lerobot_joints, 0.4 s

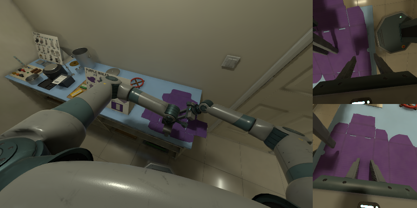R joints 50 36 -82 92 77 -45 -35, 570 -65 19, 8 57 -82, 99 -13 0, 39. L joints 65 16 -104 113 56 -82 6, 421 -5 56, 5 -1 -100, -99 13 -5, 70. Torso joints 869. Base. Head 12 54. Camera 126 15 765, 57 12 -81, 21 -98 0
{"right_j1.pos": 50.3, "right_j2.pos": 36.4, "right_j3.pos": -82.2, "right_j4.pos": 92.1, "right_j5.pos": 76.8, "right_j6.pos": -44.7, "right_j7.pos": -34.8, "right_grip.pos": 31, "left_j1.pos": 65.4, "left_j2.pos": 15.8, "left_j3.pos": -104.2, "left_j4.pos": 113.2, "left_j5.pos": 56.5, "left_j6.pos": -81.8, "left_j7.pos": 5.5, "left_grip.pos": 55, "t1.pos": 869.0, "forward.pos": 0.0, "left.pos": 0.0, "turn_left.pos": 0.0, "pan.pos": 12.0, "tilt.pos": 53.9}

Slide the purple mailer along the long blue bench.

{"right_j1.pos": 50.4, "right_j2.pos": 36.0, "right_j3.pos": -82.8, "right_j4.pos": 91.4, "right_j5.pos": 75.8, "right_j6.pos": -45.6, "right_j7.pos": -34.1, "right_grip.pos": 31, "left_j1.pos": 65.4, "left_j2.pos": 15.8, "left_j3.pos": -104.1, "left_j4.pos": 113.1, "left_j5.pos": 56.6, "left_j6.pos": -81.8, "left_j7.pos": 5.4, "left_grip.pos": 55, "t1.pos": 868.5, "forward.pos": 0.1, "left.pos": 0.0, "turn_left.pos": 0.0, "pan.pos": 11.8, "tilt.pos": 53.9}
